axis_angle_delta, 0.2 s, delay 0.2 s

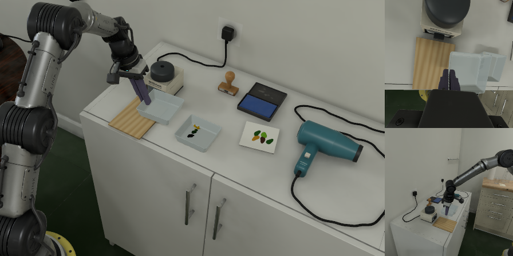R 533 94 79, 15 -24 -96, 7 -97 25, 2. Camera -194 -448 891, 62 33 -71, 50 -86 4

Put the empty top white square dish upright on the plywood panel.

position: -0.4 6.7 -2.4; rotation: 0.04 -0.09 -1.00 3.9; gripper: 0.0
